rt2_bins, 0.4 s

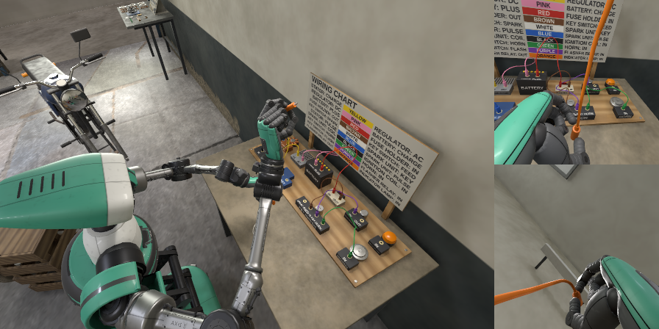R 608 -105 626, 87 16 47, -49 42 77, 1, tips 18 34 107, 19 57 108, 7 45 63, -10 43 56, -22 42 51. L 574 -83 205, 12 -67 -73, -98 -17 -1, 12, tips 17 -28 107, 17 -66 108, 6 -43 74, -10 -40 66, -21 -39 60. Base. Camera 299 -555 984, 25 65 -72, 89 -44 -8

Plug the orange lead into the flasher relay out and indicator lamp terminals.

0 128 128 128 128 128 128 255 128 128 128 128 128 128 128 128 128 128 128 128 128 128 128 127 128 128 128 128 128 244 128 124 128 128 133 128 128 128 128 128 128 128 128 128 128 128 128 128
